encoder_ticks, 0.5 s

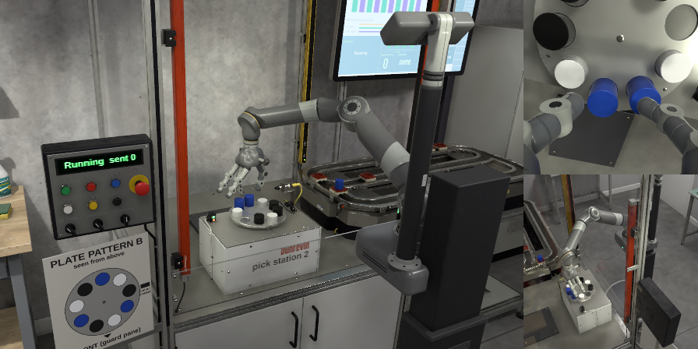R joints 1 57 50 65 -68 90 -84, 687 283 1066, 0 0 -100, -22 97 0, 55, tips 0 -40 176, 30 124 157, 0 38 178, -30 124 157. Torso joints 838. Base. Camera -949 1052 1833, 83 -42 -36, -44 -90 3
2058,2693,2622,2793,1271,3069,1095,55,0,-40,176,30,124,157,0,38,178,-30,124,157,838,0,0,2048

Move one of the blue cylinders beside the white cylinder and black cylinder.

1998,2704,2584,2740,1291,3085,1319,55,0,-40,176,30,125,156,0,38,178,-30,124,157,838,0,0,2048
